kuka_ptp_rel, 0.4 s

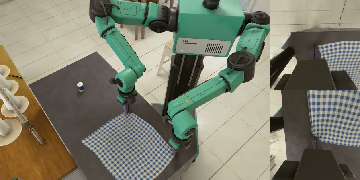R joints -20 107 -6 135 82 -60 0, 344 -309 13, 0 0 -100, 76 -65 0, 7. L joints 87 -15 -111 44 103 -74 108, 521 -87 13, 0 0 -100, 76 -65 1, 2. Torso joints 857. Camera 888 -207 872, -61 -7 -79, -12 99 0

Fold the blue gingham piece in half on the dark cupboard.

R: PTP_REL {A1 -1.38, A2 -0.25, A3 1.71, A4 -1.24, A5 0.72, A6 -0.32, A7 -1.11}
R: GRIP(0.0)
L: GRIP(0.2)
